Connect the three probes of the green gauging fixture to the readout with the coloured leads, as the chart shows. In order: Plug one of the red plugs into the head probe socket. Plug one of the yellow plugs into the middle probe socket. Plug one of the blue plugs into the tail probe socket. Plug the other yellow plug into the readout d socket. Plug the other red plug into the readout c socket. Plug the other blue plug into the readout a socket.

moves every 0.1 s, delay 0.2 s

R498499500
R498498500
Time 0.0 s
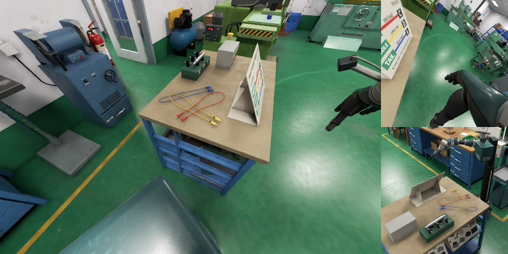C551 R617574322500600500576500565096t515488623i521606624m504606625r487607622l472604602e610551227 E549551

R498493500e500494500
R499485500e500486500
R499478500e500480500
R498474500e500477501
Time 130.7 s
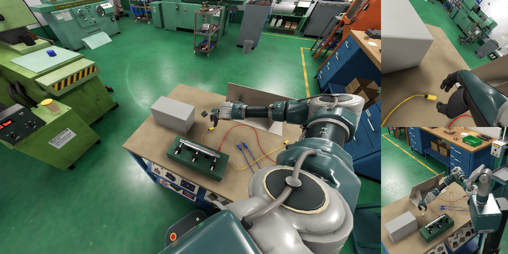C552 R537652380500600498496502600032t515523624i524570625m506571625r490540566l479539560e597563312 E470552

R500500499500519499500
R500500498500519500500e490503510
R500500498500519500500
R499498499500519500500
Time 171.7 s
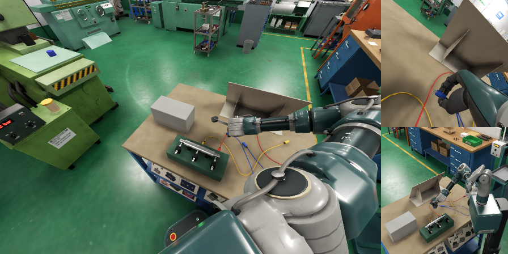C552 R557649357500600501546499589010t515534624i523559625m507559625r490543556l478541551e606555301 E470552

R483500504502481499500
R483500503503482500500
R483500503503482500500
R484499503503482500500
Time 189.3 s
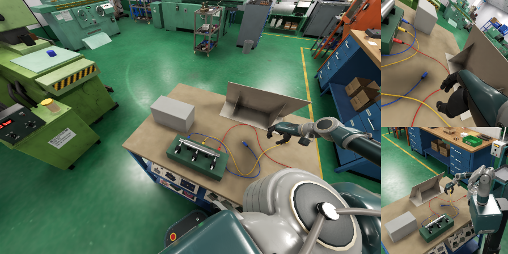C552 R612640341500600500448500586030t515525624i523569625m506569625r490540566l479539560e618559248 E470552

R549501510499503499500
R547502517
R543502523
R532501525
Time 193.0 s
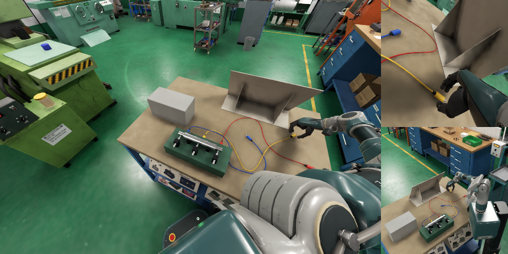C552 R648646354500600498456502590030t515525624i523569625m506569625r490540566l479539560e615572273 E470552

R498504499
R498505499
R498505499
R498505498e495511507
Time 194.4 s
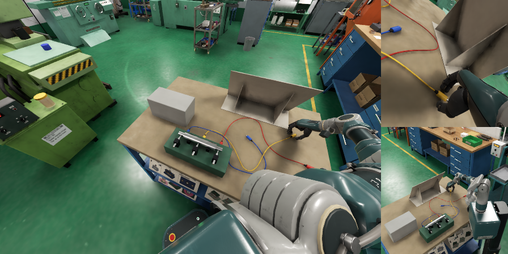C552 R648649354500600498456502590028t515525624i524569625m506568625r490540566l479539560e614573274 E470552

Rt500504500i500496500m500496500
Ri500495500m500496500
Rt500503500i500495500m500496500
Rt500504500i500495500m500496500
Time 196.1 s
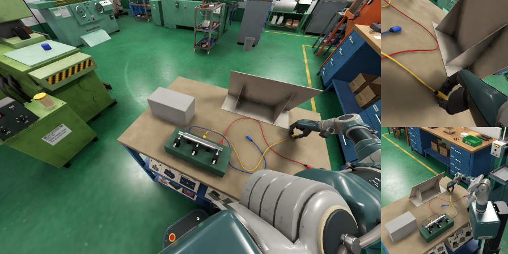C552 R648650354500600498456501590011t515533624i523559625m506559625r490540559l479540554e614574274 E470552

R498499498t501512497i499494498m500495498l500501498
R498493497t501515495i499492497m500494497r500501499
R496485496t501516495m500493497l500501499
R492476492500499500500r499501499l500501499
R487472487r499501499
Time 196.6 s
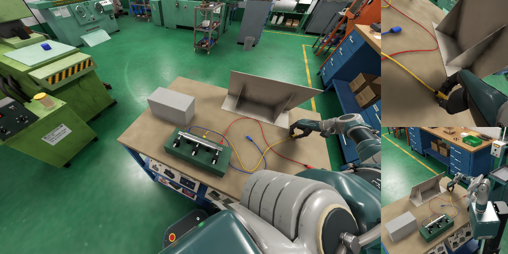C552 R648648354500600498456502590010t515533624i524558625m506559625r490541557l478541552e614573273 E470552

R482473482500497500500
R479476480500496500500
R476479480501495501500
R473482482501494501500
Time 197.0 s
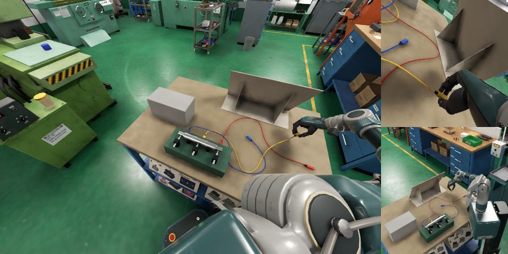C552 R642637348501600498453502588010t515534624i524558625m506559625r490542556l478542551e618566259 E470552

R469487489501492501500
R465491498500491500500
R463494506500490500500
R463495509499491500500
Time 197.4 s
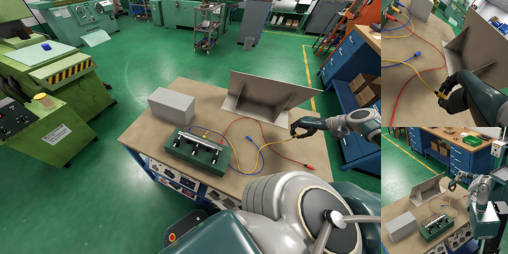C552 R632631343500600500445500584010t515534624i524558625m506558625r490542556l478542551e618564251 E470552

R463496510499492501500
R463496511500492501500
R463497512500492501500
R464498512500493500500
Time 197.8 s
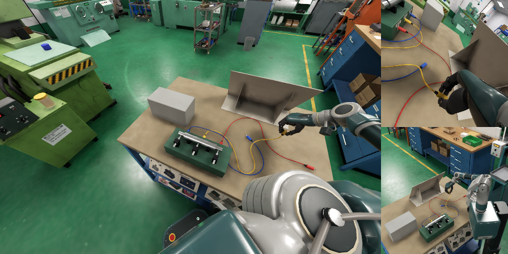C552 R618630346500600499435501576010t515534624i524558625m506558625r490542556l478542551e618562252 E470552

R465499513500493500500
R467498513500493500500t503515495r500501500
R472498512500494500500
R479499509500496500500
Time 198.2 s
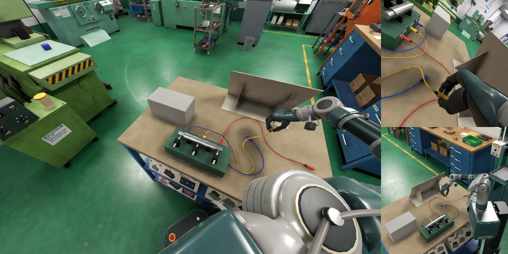C552 R603629352500600499428501569010t515534624i524558625m506558625r490542556l478542551e619561258 E470552

R488500504
hold
hold
hold
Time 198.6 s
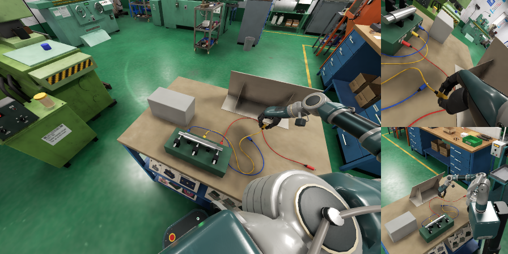C552 R597629355500600499424501565010t515534624i524558625m506558625r490543556l478542551e618560263 E470552

hold
B505503500
B514509500
B524517499
B534524499
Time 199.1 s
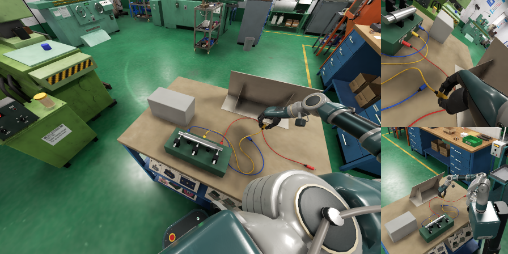C552 R596629355500600499424500565010t515534624i524558625m506558625r490543556l478542551e618560263 E470552

B542530499
B549534499
B554537499
B557539499
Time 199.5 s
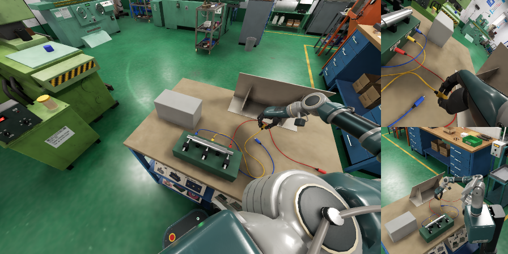C552 R596629355500600499424500565010t515534624i524558625m506558625r490543556l478542551e618560263 E470552

B557540499
B556539498
B553537498
B549534498
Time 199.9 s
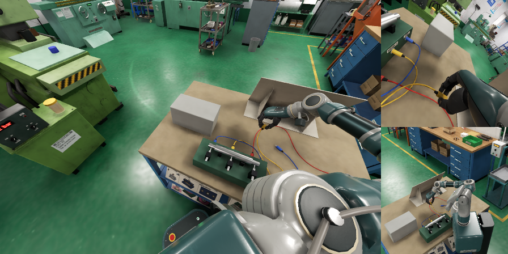C552 R596629355500600499424501565010t515534624i524558625m506558625r490543556l478542551e618560262 E470552

B543530499
B535524499
B526518500
R501499498 B516511500
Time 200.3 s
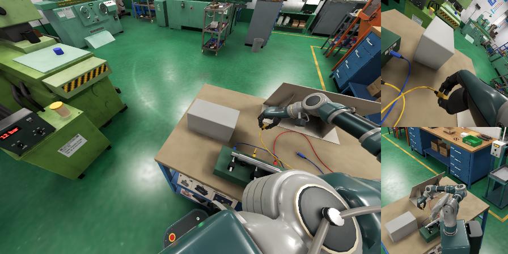C552 R597629355500600499424501565010t515534624i524558625m506558625r490543556l478542551e617560263 E470552

hold
hold
hold
hold
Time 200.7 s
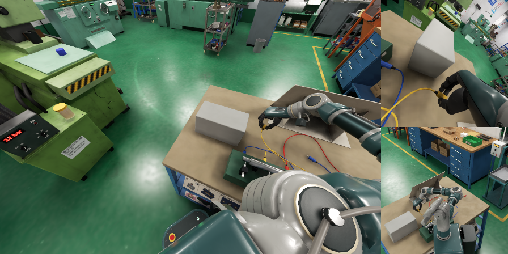C552 R597629355500600499424501565010t515534624i524558625m506558625r490543556l478542551e620560262 E470552

hold
hold
hold
hold
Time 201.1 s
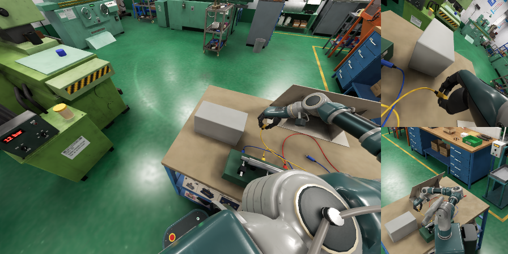C552 R596629355500600499424500565010t515534624i524558625m506558625r490543556l478542551e618560263 E470552

R499499500
R497499505
R494500511
R492501518500499500500
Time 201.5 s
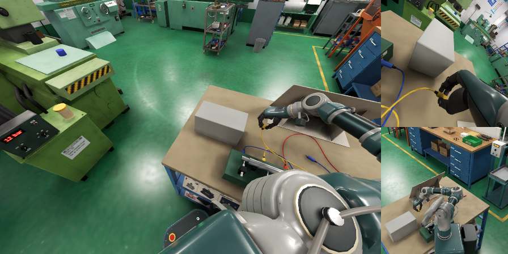C552 R597629355500600499424501565010t515534624i524558625m506558625r490543556l478542551e618560263 E470552

R491501524501498500500
R490501526501498500500
R488502526501498500500
R485502525500497500500
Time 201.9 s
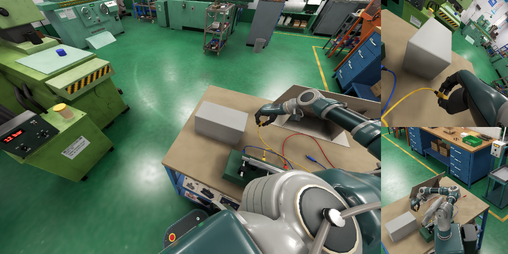C552 R594629362500600499423500564010t515534624i524558625m506558625r490543556l478542551e617560270 E470552

R482503524500497499500
R481504522501497499500
R480505520501497500500
R480506519500496500500
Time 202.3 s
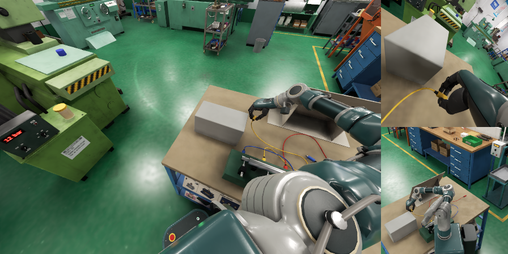C552 R589631372500600499421500561010t515534624i524558625m506558625r490543556l478542551e614559282 E470552

R479506519500495500500t501515495i499493498m499492496
R480506519501495500500
R481506519501495500500
R482507520500494500500
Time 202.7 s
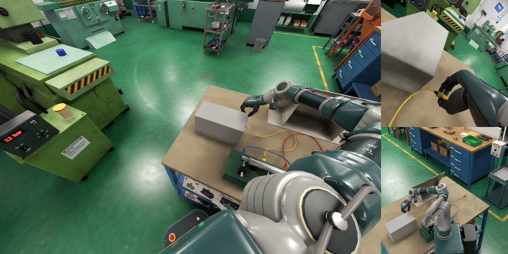C552 R581633381500600499418500557010t515534624i524558625m506558625r490543556l478542551e610556294 E470552

R483507521500493500500
R485507521500493499500
R486507521500492499500
R487507522500492499500e469518531
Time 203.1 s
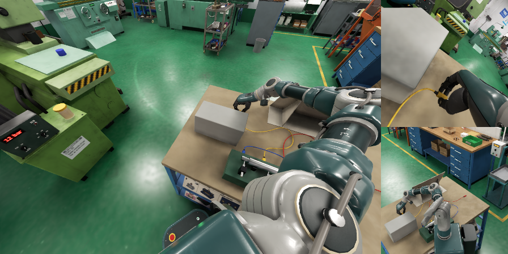C552 R573637391500600500412500548010t515534624i524558625m506558625r490543556l478542551e599553310 E470552

R487508522500492499500
R491509517500493499500
R492505513500494500500
R496503505
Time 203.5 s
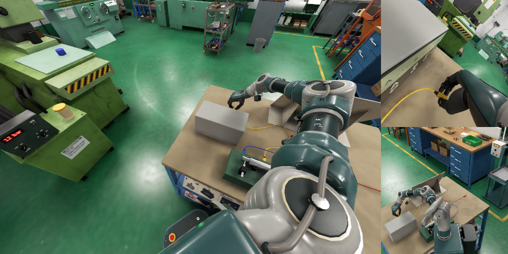C552 R569640400501600499408502539010t515534624i524558625m506558625r490543556l478542551e590558319 E470552

hold
hold
hold
hold
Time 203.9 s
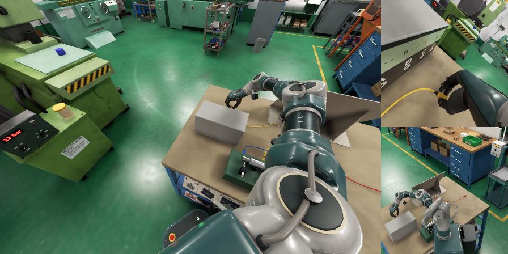C552 R567642403501600499406502534010t515534624i524558625m506558625r490543556l478542551e583561324 E470552

hold
R498498497
hold
hold
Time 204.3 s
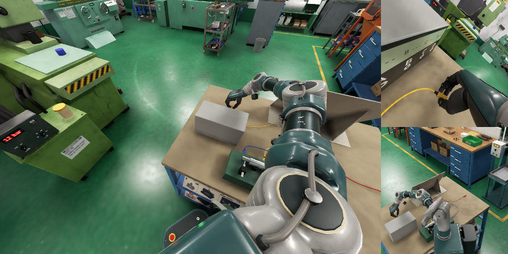C552 R567642403501600499406502534010t515534624i524558625m506558625r490543556l478542551e583561324 E470552

hold
Re498507500
R499501497
R500504496
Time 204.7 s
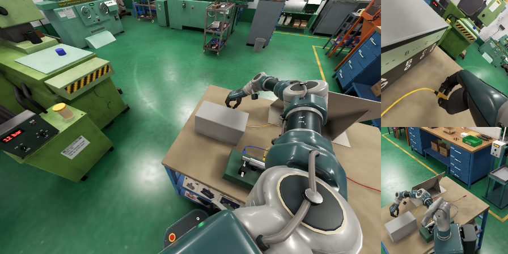C552 R567642403501600499406502534010t515534624i524558625m506558625r490543556l478542551e584561324 E470552

R499505497
R499505497
R499505498
R500504498e495511501
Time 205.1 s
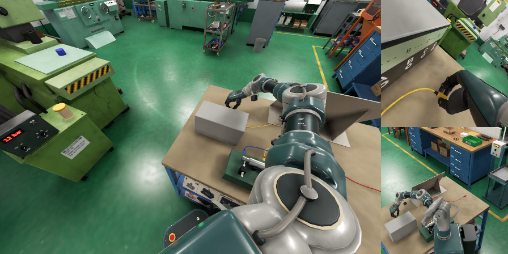C552 R567644403501600499406502534010t515534624i524558625m506558625r490543556l478542551e584563323 E470552

R499504497
R499505496
R498504498
R499504498
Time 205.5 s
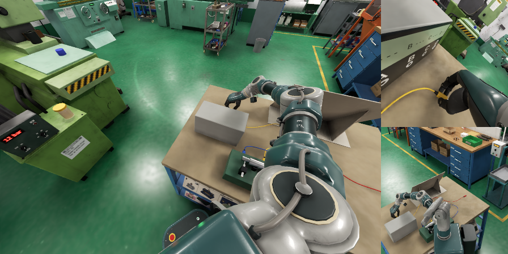C552 R567647403501600499406502534010t515534624i524558625m506558625r490543556l478542551e583566323 E470552

R499504498
R500505498e493512502
R500505498
R500504497t503515495m500493497
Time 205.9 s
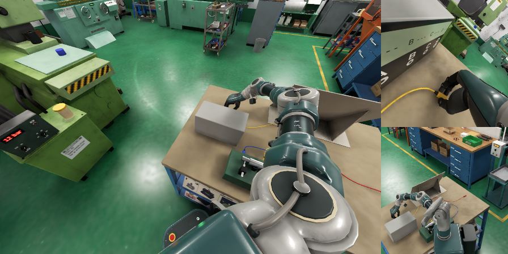C552 R567649403501600499406502534010t515534624i524558625m506558625r490543556l478542551e582567324 E470552

R499498498
hold
hold
hold
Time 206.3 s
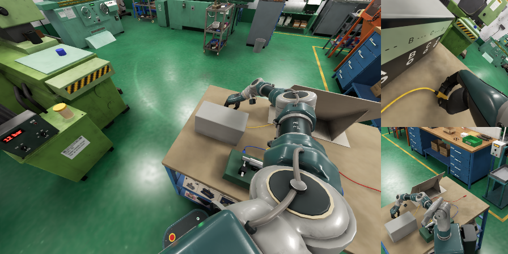C552 R567649403501600499406502534010t515534624i524558625m506558625r490543556l478542551e582569324 E470552

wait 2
R500499497t501509498i499496499m500496499
Rt500501500i500499500m500499500
Rt500499500i500501500m500501500
Rt500498500i500501500m500501500
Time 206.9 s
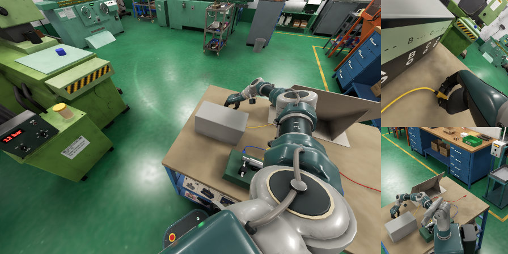C552 R567649403501600499406502534010t515533624i524558626m506558625r490543556l478542551e582569324 E470552

Rt500498500i500502500m500502500
Rt500498500i500503500m500503500
Rt500493500i500510500m500508500r500499502l500499501
Rt500493500i500513499m500508500r500499504l501498505
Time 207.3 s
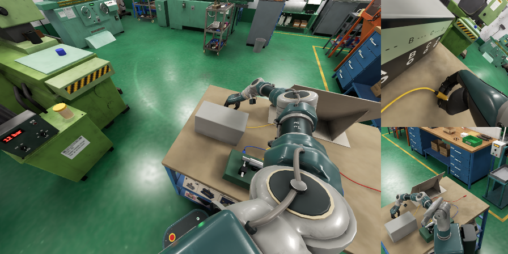C552 R567649403501600499406502534014t515531624i524560626m506560625r490543556l478542551e582569324 E470552

Rt500495500i499512499l500499504
Rm500503500r500499506l501498504
Ri499499500l501498503
Ri500496501m500502500r500499504l501499503
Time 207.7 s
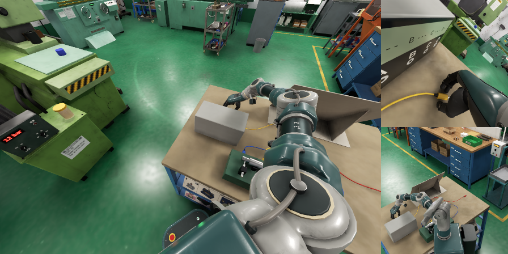C552 R567649403501600499406502534031t515524625i524572625m506568625r490542560l478540554e582569324 E470552

Rr500499503
Rm500501500r500500502l500500501
R499497498r500500501l500500501
R499492497l500500501
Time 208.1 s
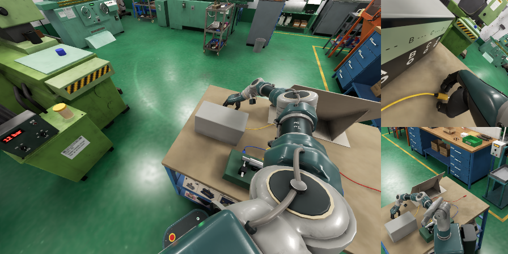C552 R567649403501600499406502534032t515524624i524570626m506570625r490540565l479539558e582569324 E470552

R499487497500501499500
R499481497500504500500
R499481498501509500500
R500485497501514500500
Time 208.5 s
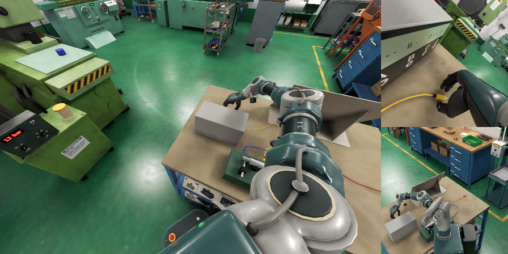C552 R567645403502600499407502536032t515524624i524570626m506570625r490540566l479539559e585566322 E470552

R500490496500517501500
R499493496500518501500
R499494497500518501500
R499495497501519501500
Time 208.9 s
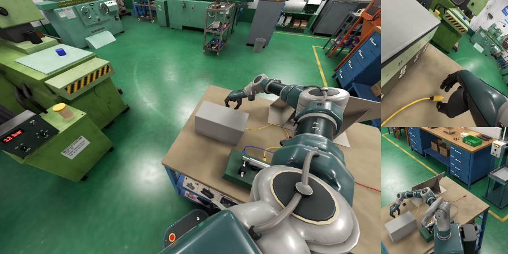C552 R567641403501600499415501553032t515524624i524570626m506570625r490540566l479539559e591562318 E470552

R500496497500519501500
R500496497500518500500
R499496499500518500500
R499497498500519501500
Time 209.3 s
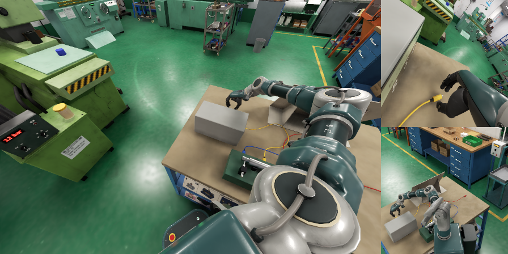C552 R567639402500600499435501576032t515524624i524570626m506570625r490540566l479539559e598558312 E470552

R499497498500519501500
R499498498500519500500
R498497498500518500500
R499498498500519501500
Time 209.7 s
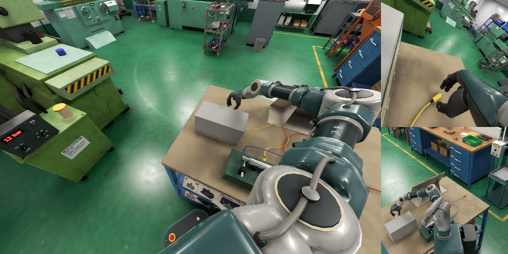C552 R567639402499600499454500589032t515524624i524570626m506570625r490540566l479539559e600557309 E470552

R499497498500519501500
R499498498500519501500
R499498498500519500500
R499498498500519500500
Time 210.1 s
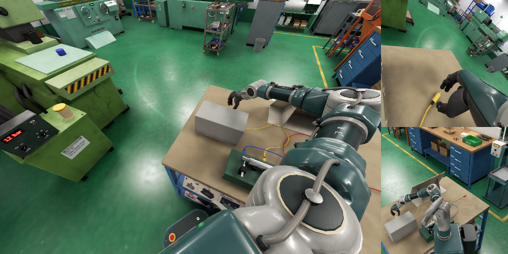C552 R567638402497600499478500598032t515524624i524570626m506570625r490540566l479539559e601556308 E470552

R499498499501518501500
R499499499501518501500
R499499499500519501500
R499499499500519501500
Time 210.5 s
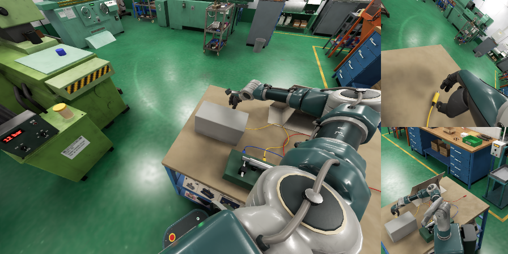C552 R567638402496600501504500600032t515524624i524570626m506570625r490540566l479539559e601556308 E470552

R500499499500519501500
R500499498501518500500
R499499499501518500500
R499499499500519501500
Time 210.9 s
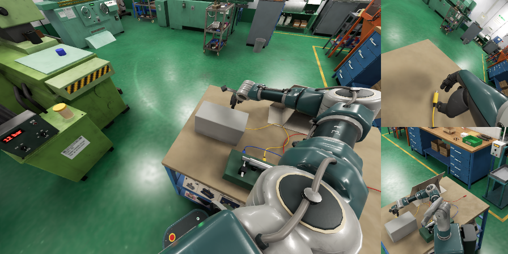C552 R567638402495600502531500595032t515524624i524570626m506570625r490540566l479539559e599556310 E470552

R499499499500519501500e490499512
R499499498500518500500
R500498499501516500500
R500499498501513500500
